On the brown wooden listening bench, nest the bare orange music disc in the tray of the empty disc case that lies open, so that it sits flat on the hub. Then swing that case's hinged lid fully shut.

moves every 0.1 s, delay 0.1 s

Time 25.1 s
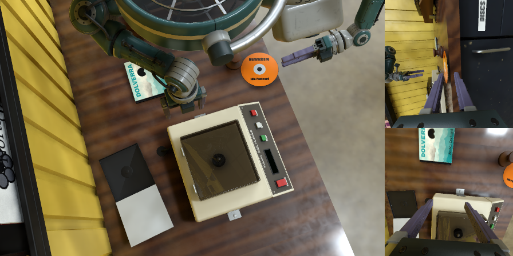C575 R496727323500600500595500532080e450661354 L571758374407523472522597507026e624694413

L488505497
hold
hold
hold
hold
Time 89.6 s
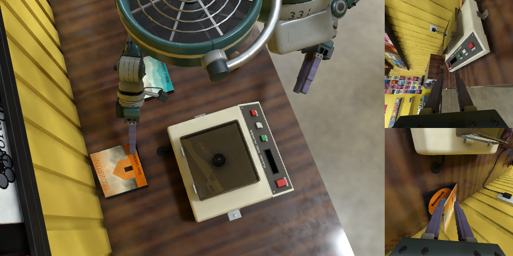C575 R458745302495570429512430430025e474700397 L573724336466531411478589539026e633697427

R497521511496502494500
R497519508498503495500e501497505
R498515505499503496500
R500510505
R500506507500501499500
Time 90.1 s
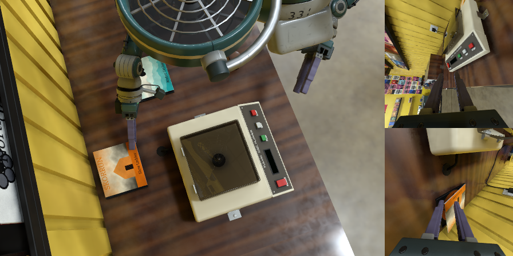C575 R457752305496568427504427432025e475699400 L574724336466530411478589539026e633697427

R500503509
R500501510
R501500510
R501500509
R500500506
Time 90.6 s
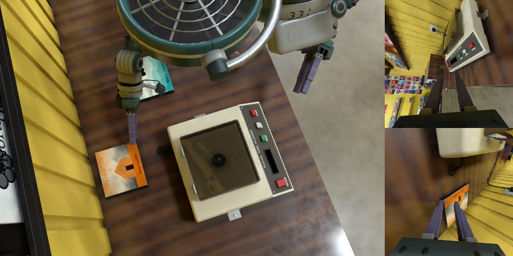C575 R458753309496568427504427432025e476697404 L574724336466531411478589539026e633697427

hold
hold
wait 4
R500498499
R498492497
R494485494
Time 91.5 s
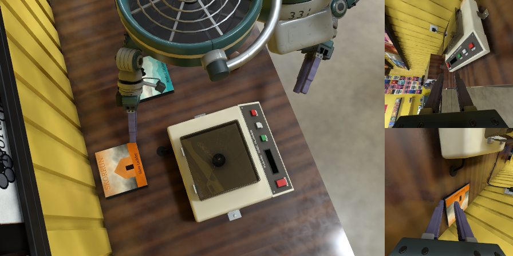C575 R457752309496568427504427432025e476696404 L574724336466531411478589539026e633697427

R485487486
R477495478
R473501473
R475503475
R483507483
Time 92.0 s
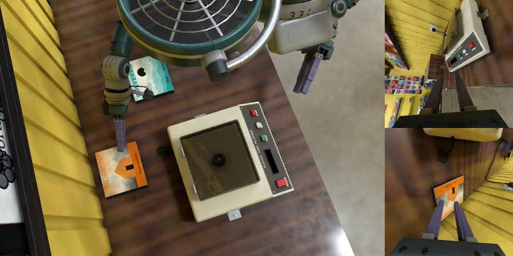C575 R447750299497568427504427432025e467696395 L574724336466530411478589539026e633697427

R492510492
hold
hold
hold
R500501500
R500502500
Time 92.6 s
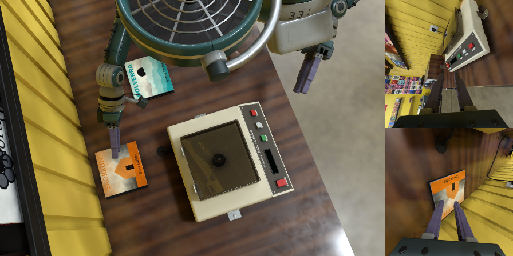C575 R446752298496568427504427432025e466697392 L574724336466531411478589539026e633697427

R500503500
R500504500
R500505500
hold
hold
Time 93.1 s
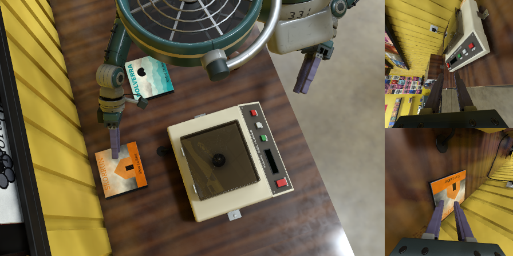C575 R445753298496568427504427432025e467697392 L573724336466530411478589539026e633697427

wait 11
R501489501
R502478502501500500540
R507466506500500500540
R512464511500500500540
R517461515500500500540
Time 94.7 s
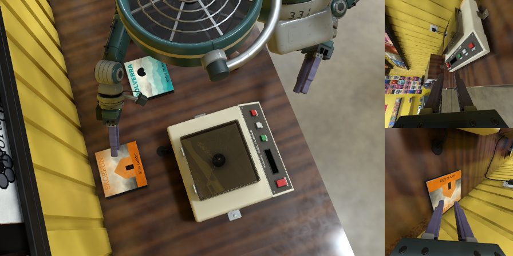C575 R447744299496568427504427431032e467694396 L573724336466530411478589539026e633697427

R517464515500500500533
R513476510
R506490504
hold
hold
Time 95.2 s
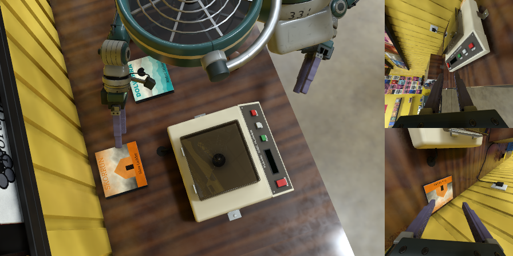C575 R453732304496569427504427431070e468692402 L574724336466530411478589539026e633697427

hold
hold
hold
hold
hold
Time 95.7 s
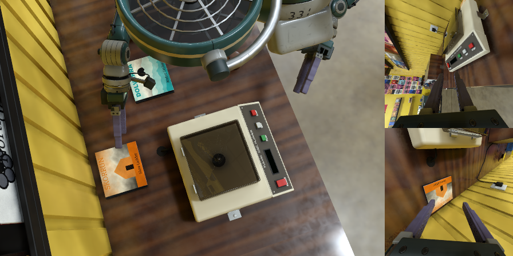C575 R453732304496568427504427431070e468692402 L574724336466531411478589539026e633697427

hold
hold
hold
hold
hold
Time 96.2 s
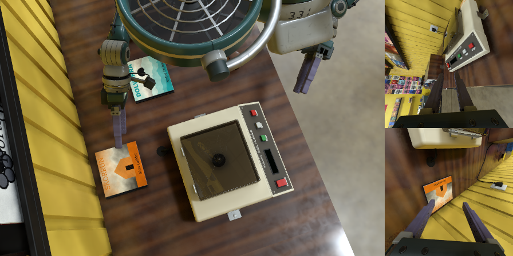C575 R453732304496568427504427431070e468692402 L574724336466531411478589539026e633697427

done
